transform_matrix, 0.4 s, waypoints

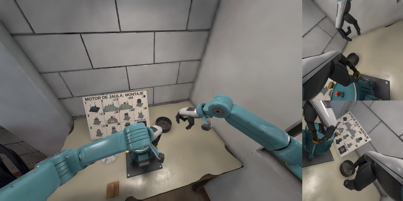R 468 -189 987, 0 1 -100, 75 66 0, 23, tips 15 20 124, 15 74 126, 6 43 74. L 385 -34 962, 0 -1 -100, -86 51 0, 0, tips 10 -38 122, 20 -58 124, 7 -45 69. Base. Camera 134 -3 1432, 77 -3 -63, -4 -100 0
right matrix: -0.659 0.752 -0.002 0.468 0.752 0.659 0.006 -0.189 0.006 0.003 -1.000 0.987; gripper: 0.023; thumb: 0.015 0.020 0.124; index: 0.015 0.074 0.126; middle: 0.006 0.043 0.074
left matrix: -0.509 -0.861 0.000 0.385 -0.861 0.509 -0.005 -0.034 0.004 -0.003 -1.000 0.962; gripper: 0.000; thumb: 0.010 -0.038 0.122; index: 0.020 -0.058 0.124; middle: 0.007 -0.045 0.069
base: 0.000 0.000 0.000

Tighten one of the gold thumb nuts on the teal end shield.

right matrix: -0.658 0.753 -0.003 0.469 0.753 0.658 -0.004 -0.189 -0.001 -0.004 -1.000 0.987; index: 0.015 0.073 0.126
left matrix: -0.515 -0.857 -0.003 0.384 -0.857 0.515 -0.001 -0.032 0.002 0.002 -1.000 0.958; thumb: 0.004 -0.038 0.124; index: 0.026 -0.057 0.125
base: 0.000 0.000 -0.001
